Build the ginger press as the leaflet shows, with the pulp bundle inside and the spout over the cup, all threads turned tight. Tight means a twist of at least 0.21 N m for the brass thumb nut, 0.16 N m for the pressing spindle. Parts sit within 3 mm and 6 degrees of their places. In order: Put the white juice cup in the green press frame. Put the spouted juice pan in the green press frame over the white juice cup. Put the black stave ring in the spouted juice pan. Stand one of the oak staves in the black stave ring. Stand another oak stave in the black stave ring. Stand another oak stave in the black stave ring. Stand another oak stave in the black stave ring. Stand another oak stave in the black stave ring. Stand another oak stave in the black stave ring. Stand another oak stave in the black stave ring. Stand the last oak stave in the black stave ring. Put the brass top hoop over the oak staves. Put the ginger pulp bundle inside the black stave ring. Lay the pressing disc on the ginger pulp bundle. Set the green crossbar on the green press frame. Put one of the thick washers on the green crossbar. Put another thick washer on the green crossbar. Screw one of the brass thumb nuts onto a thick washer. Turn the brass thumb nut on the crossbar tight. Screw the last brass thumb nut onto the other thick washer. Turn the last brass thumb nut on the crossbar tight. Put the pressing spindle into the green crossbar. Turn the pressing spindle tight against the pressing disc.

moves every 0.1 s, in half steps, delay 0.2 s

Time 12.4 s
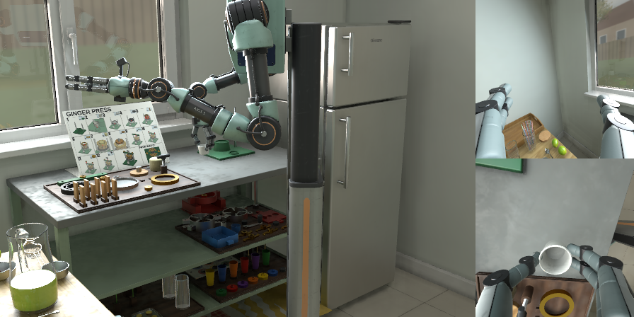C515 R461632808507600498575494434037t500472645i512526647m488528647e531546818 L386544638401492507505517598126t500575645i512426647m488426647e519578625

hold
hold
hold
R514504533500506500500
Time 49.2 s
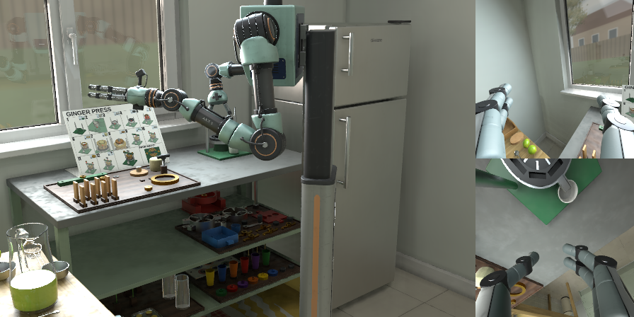C515 R478616850511596474599487497034t500469646i512519647m488520647e546549838 L394555673403492523521518596126t500575645i512426647m488426647e521590638

Rt500508497i500492497m500491497
Rt500503499i500498499m500498499
Rt500511497i500494498m500494498 B503504507
Rt500515495i500491497m500491497 B509512520
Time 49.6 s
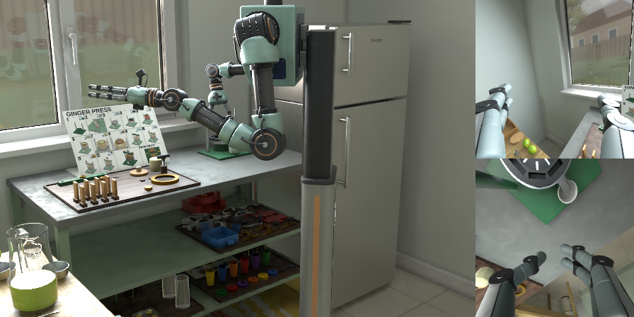C515 R478616850511596474599487497019t500479645i512514646m488515646e546549838 L394555673403492523521518596126t500575645i512426647m488426647e521590638

Rt500499501i500504501m500503501 B517522535
Rt500494503 B523531550
Rm500508503 B528539561
B532545571
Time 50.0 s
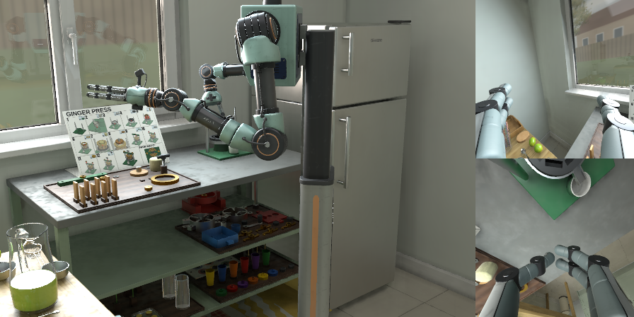C515 R468616844512596474599488502000t500491641i512508644m488508644e535549834 L394554664402491518516518597126t500575645i512426647m488426647e521589633

B533547574
B533548576
R509498502500500500500 B532547575
B530543568
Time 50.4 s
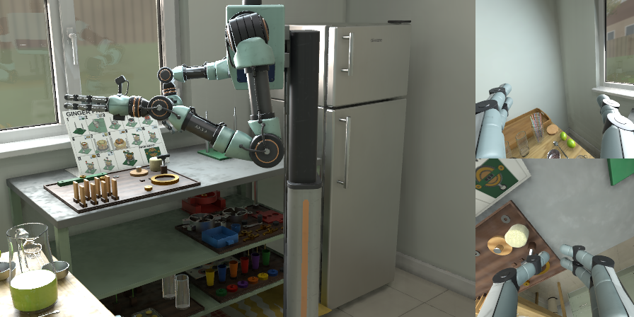C515 R432616816517596477598487518016t500483645i512516646m488516646e496549816 L387556626400492502500518598126t500575645i512426647m488426647e520589615

B525536557
B521529546
B514518531
B506508515
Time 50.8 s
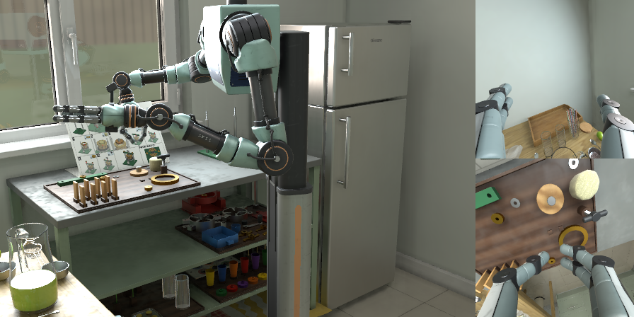C515 R393616771522596482591487539016t500483645i512516646m488516647e460549790 L392556576402492480479518596126t500575645i512426647m488426647e523589598

hold
hold
hold
hold
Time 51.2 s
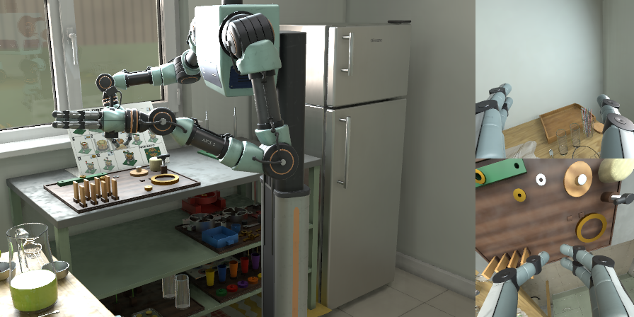C515 R385616758523596483589487544016t500483645i512516646m488516647e451549781 L395556562404492474473517595126t500575645i512426647m488426647e525589593

hold
hold
hold
hold
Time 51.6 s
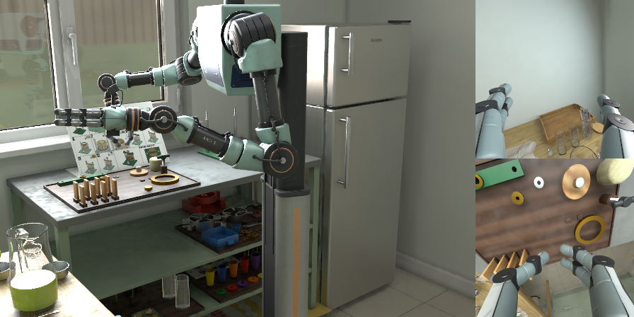C515 R386616760523596482589487544016t500483645i512516646m488516647e451549781 L395555564404492474473518595126t500575645i512426647m488426647e524590593

hold
hold
R493510465490494497500
R481522429478490495500
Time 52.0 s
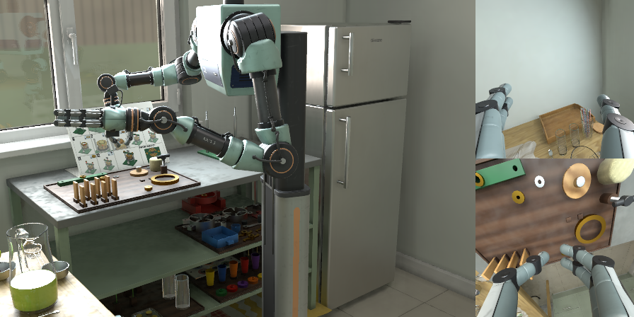C515 R386616760523596482589487544016t500483645i512516646m488516647e451549781 L395555564404491474473518595126t500575645i512426647m488426647e524590593

R473534399468486494500
R473540393467484493500
R475546390465484494500
R477548400470488495500
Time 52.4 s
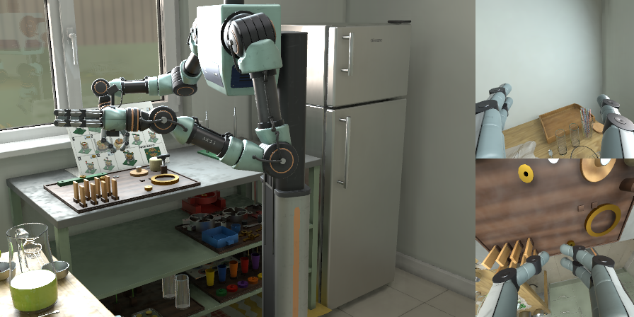C515 R382620748527592472586491551016t500483645i512516646m488516647e446561771 L395555564404492474473518595126t500575645i512426647m488426647e524590593

R486544430480492496500
R492536459488494498500
R499520483494498500500
R501506496
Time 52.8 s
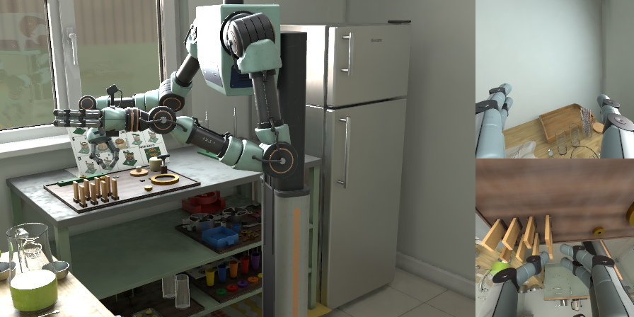C515 R377630728534583456580499560016t500483645i512516646m488516647e437570752 L395555564404492474473518595126t500575645i512426647m488426647e524590594

hold
hold
hold
hold
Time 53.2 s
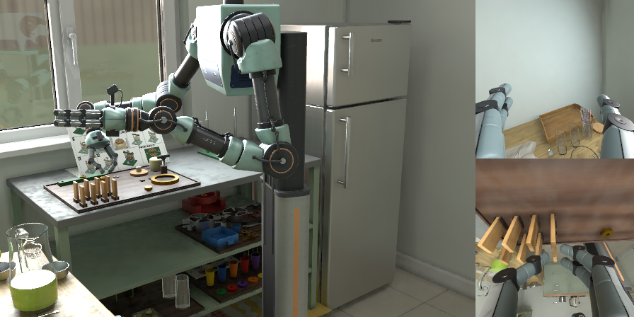C515 R377633726535582454580500560016t500483645i512516646m488516647e435571750 L395555564404491474473518595126t500575645i512426647m488426647e524589593

R500498500
hold
hold
hold
R504514498
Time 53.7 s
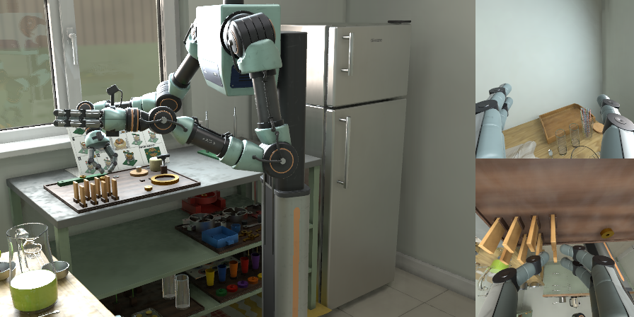C515 R376633726534582454580500560016t500483645i512516646m488516647e435571750 L395555564404492474473518595126t500575645i512426647m488426647e524590593

R503530497502502501500
R503534497
R501526498
R503516500500500500500
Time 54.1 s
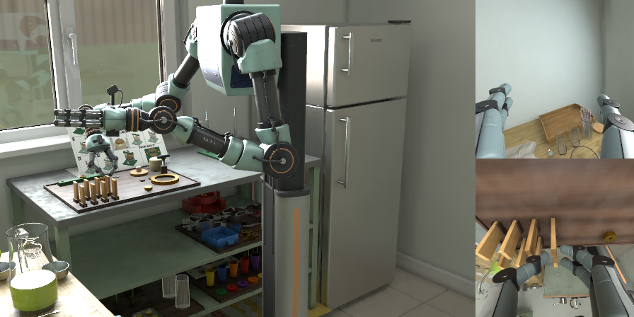C515 R377637726534582454580500560016t500483645i512516646m488516647e435571748 L395555564404491474473518595126t500575645i512426647m488426647e524590593

R501508498
hold
hold
hold
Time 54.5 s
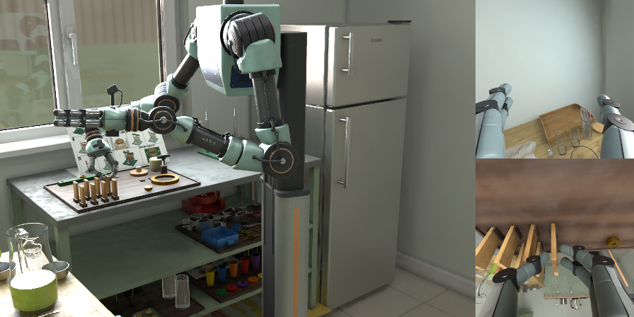C515 R376641726534582454580500560016t500483645i512516646m488516647e434572746 L395555564404492474473518595126t500575645i512426647m488426647e524590593

Rt500504500i500496500m500495500
hold
Rt500505500m500495500
Rt500504500i500496500m500495500
Rt500504500i500496500m500495500
